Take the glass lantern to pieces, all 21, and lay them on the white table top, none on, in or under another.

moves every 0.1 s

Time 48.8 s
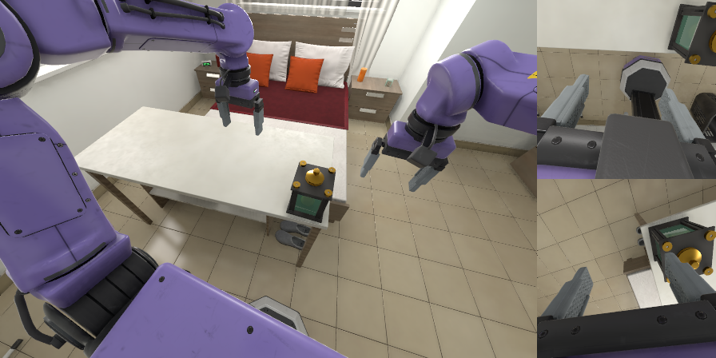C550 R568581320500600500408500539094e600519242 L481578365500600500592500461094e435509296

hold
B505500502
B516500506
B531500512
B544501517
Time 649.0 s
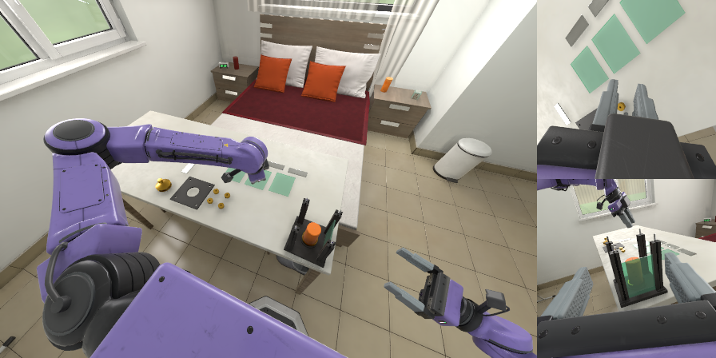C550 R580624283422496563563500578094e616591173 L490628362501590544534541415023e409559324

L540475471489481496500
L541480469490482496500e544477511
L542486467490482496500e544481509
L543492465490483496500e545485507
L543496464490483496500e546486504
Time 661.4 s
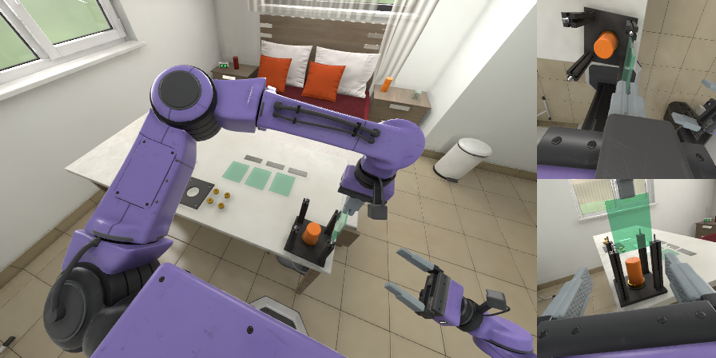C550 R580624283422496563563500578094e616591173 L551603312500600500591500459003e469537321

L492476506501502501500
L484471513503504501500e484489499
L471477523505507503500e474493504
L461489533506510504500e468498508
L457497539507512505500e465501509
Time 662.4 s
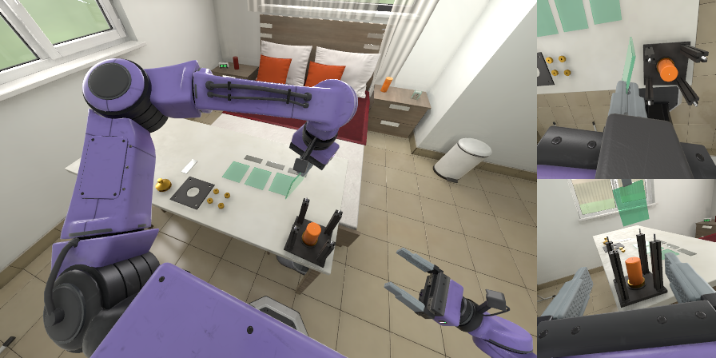C550 R580624283422496563563500578094e616591173 L521594339493598519575518436003e443536325

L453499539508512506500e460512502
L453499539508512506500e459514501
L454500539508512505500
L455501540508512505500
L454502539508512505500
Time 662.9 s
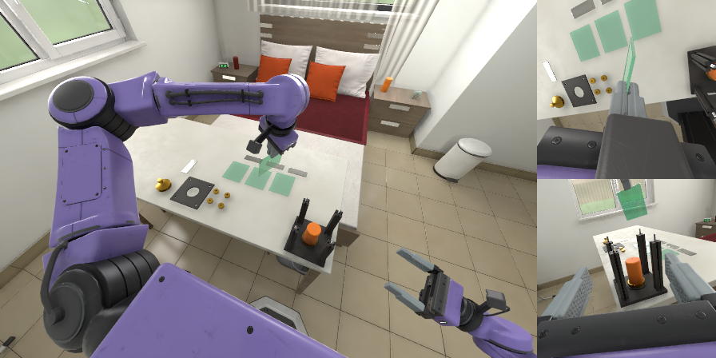C550 R580624283422497563563500578094e616591173 L501593357490594533560532426003e425542325

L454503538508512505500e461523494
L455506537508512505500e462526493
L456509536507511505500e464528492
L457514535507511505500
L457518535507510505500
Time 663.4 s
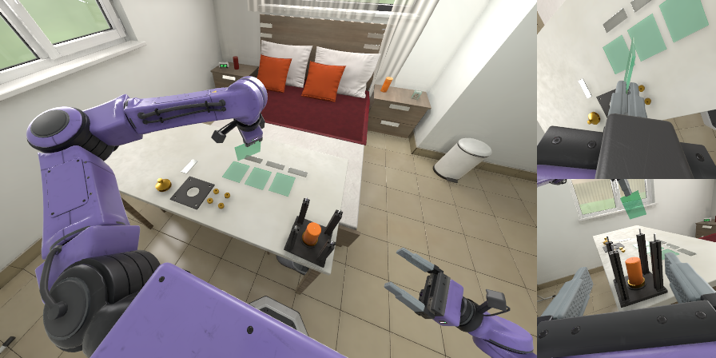C550 R580624283422497563563500578094e616591173 L481597373491589545543544421003e408553321

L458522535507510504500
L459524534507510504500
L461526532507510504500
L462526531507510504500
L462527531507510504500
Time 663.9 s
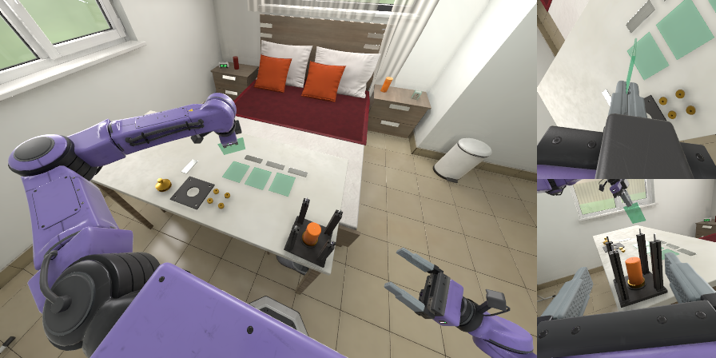C550 R580624283422497563563500578094e616591173 L463609388493583555528554421003e396563314

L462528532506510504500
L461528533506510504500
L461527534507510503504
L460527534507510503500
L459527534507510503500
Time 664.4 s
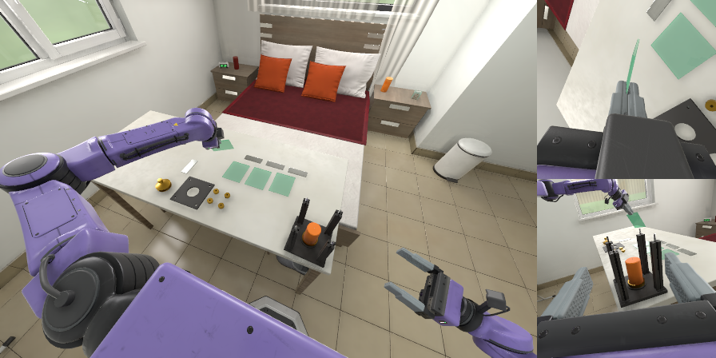C550 R580624283422497563563500578094e616591173 L445621403498578563512563423003e389569308

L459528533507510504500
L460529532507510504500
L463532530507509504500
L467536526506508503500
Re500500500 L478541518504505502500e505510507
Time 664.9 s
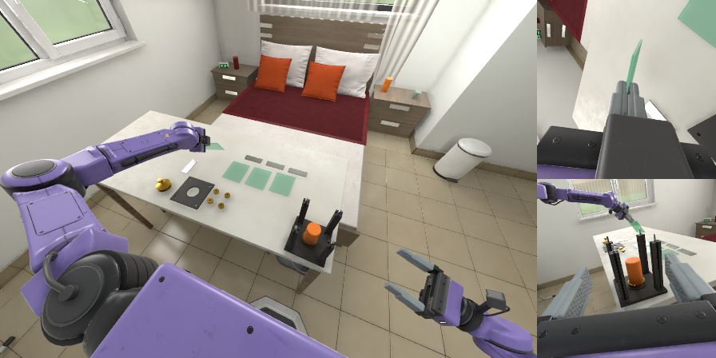C550 R580624283422497563563500578094e616591173 L428636417503572570498570429003e388572307

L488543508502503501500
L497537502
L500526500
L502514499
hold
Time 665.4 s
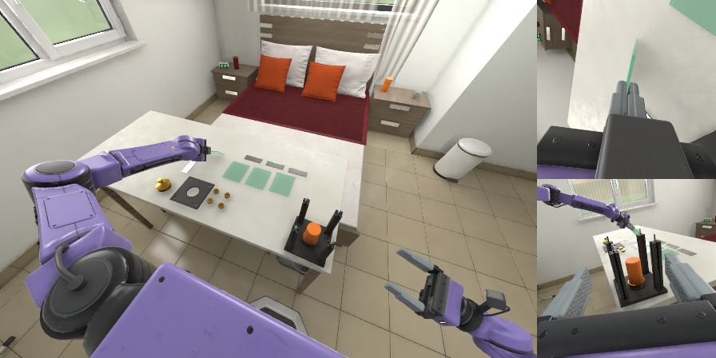C550 R580624283422497563563500578094e616591173 L426649418504571571496571429003e391575310

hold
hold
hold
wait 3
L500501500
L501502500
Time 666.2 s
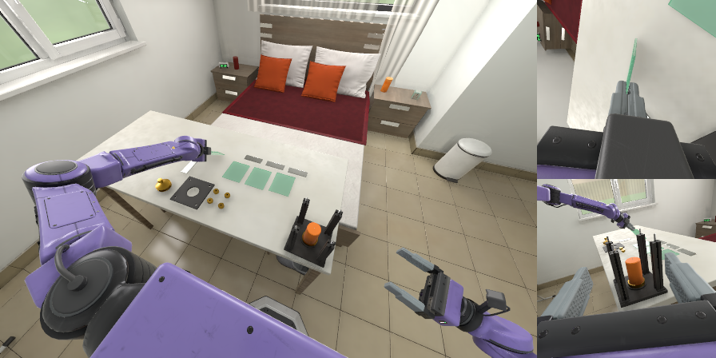C550 R580624283422497563563500578094e616591173 L426649418504571571496571429003e391575310

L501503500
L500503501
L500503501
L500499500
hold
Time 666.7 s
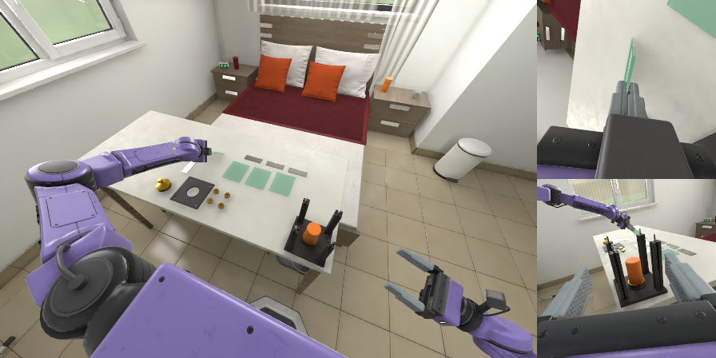C550 R580624283422497563563500578094e616591173 L426650418504571570496571429003e391576311

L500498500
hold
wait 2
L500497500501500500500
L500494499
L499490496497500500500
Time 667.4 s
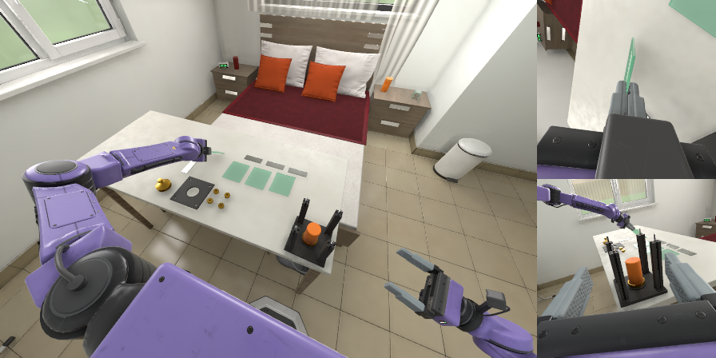C550 R580624283422497563563500578094e616591173 L427649418504571571496571429003e391575310

L499488493493500501500
L498489490489500501500
L499490489487500501500
L499491490486500501500
L499491491486500501500
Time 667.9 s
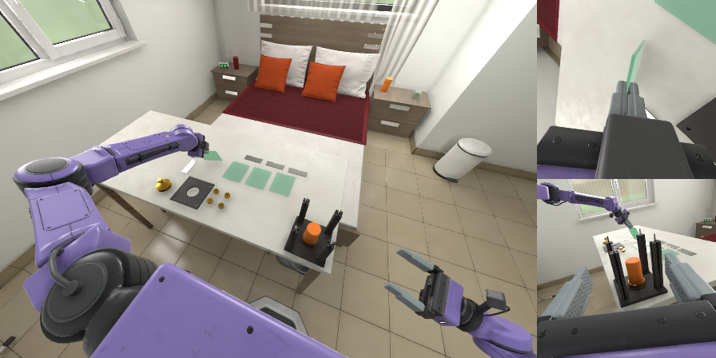C550 R580624283422497563563500578094e616591173 L426645414503581559495559419003e390573310

L500492492486500501500
L500493491486500500500
L500493490486500500500
L500495490486500501490
L500495491486500501500
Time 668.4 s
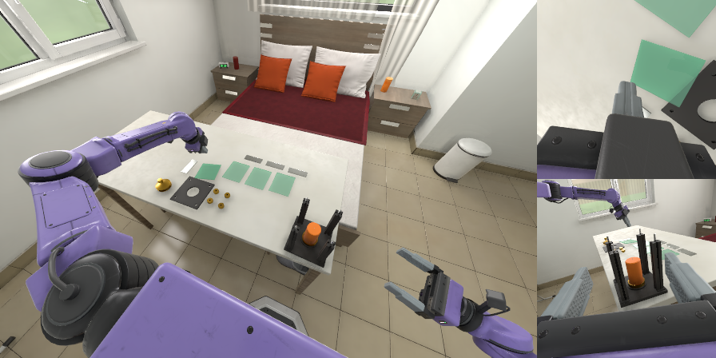C550 R580624283422497563563500578094e616591173 L426641409502592538495538408000e393571312

L500496493488500501500
L500498496
hold
hold
hold
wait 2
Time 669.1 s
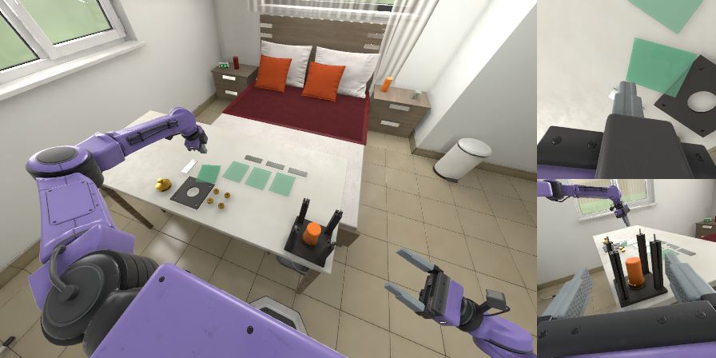C550 R580624283422497563563500578094e616591173 L426640408502595530495530405000e395570315

L500501500
L500502500
L500503500
L500503500
L500503499
L500503499
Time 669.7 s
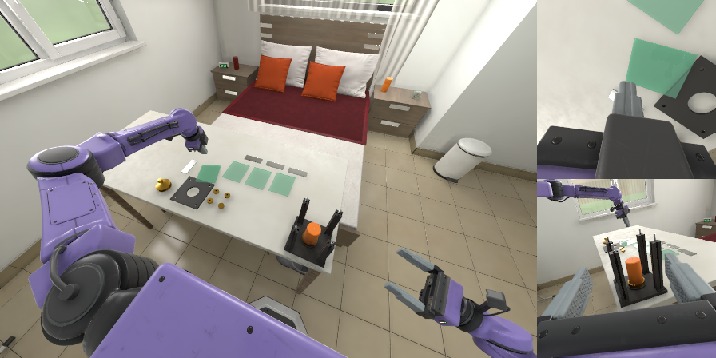C550 R580624283422497563563500578094e616591173 L426641408502595530495530405000e396570315

L499503499
L499503500
L499503500
L500503500
L500503500
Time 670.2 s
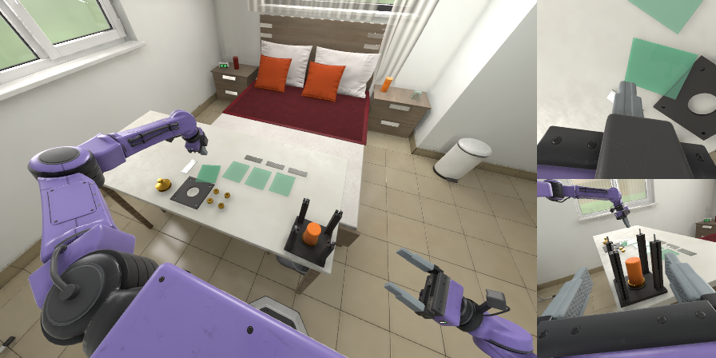C550 R580624283422497563563500578094e616591173 L425643408502595530495530405000e396571315

L500503501
L500503501
L501503500
L501504499
L500504499
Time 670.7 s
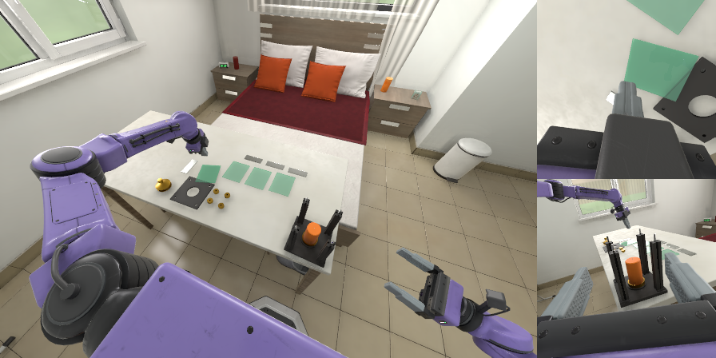C550 R580624283422497563563500578094e616591173 L426644408502595530495530405000e396571315

L500503500
L499502501
hold
hold
hold
L501503499
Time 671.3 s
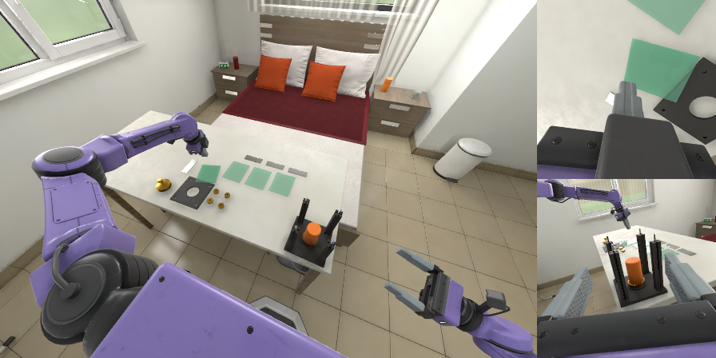C550 R580624283422497563563500578094e616591173 L425646408502595530495530405000e396571316

L501508498
L501517497
L500524496
L500529495
L500530495
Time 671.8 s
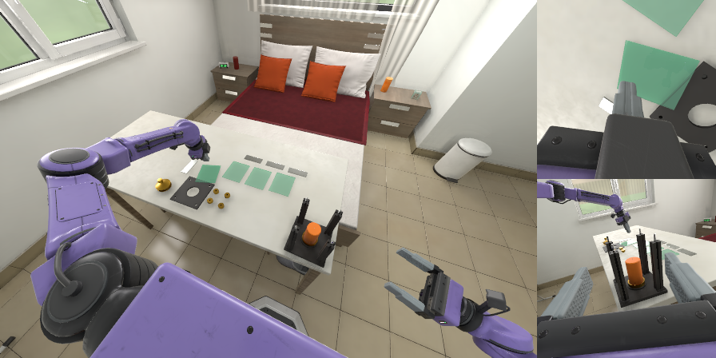C550 R580624283422497563563500578094e616591173 L426653407502595530495530405000e397573316

L500530494
L499527493
L500521494
L500515495
hold
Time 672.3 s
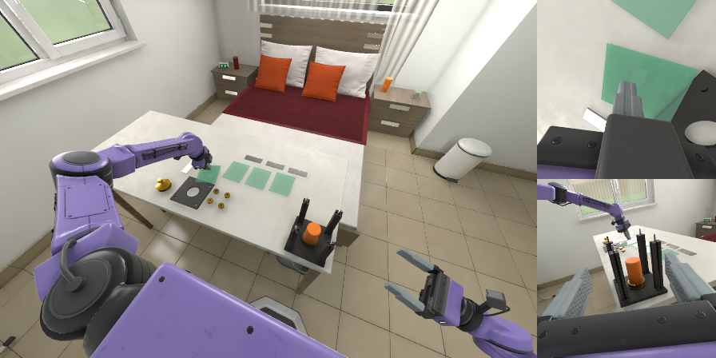C550 R580624283422497563563500578094e616591173 L426665404502595530495530405000e398575317

L500503499
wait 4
L500500499
L500501499
L500502499
L500503500
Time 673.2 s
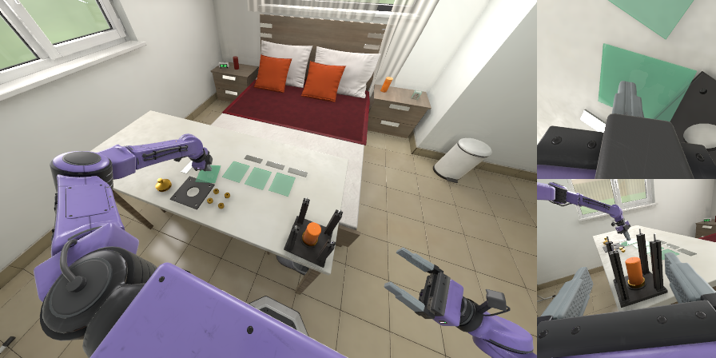C550 R580624283422497563563500578094e616591173 L426666404502595530495530405000e398575317

L500503500
L500503500
L500503500
L500504500
L500504500
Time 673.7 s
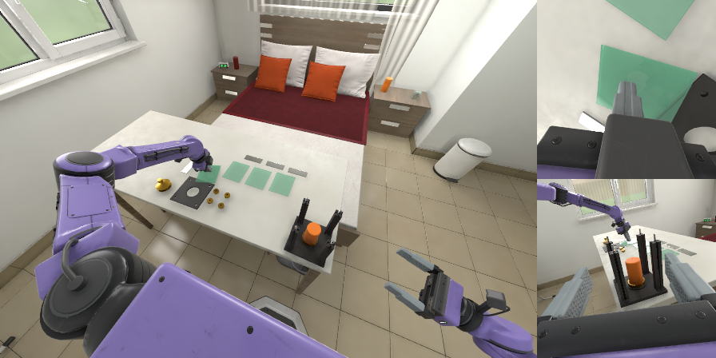C550 R580624283422497563563500578094e616591173 L426667404502595530495530405000e399576318

L499503500
L499502500
L500502500
L500503499
L500503499
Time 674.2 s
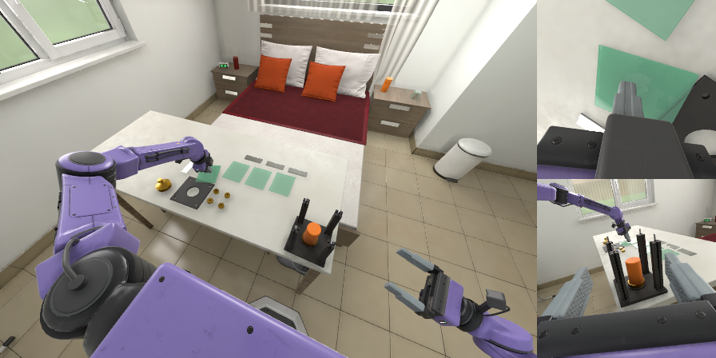C550 R580624283422497563563500578094e616591173 L426669404502595530495530405000e399576318

L500503500
L500500500
hold
hold
hold
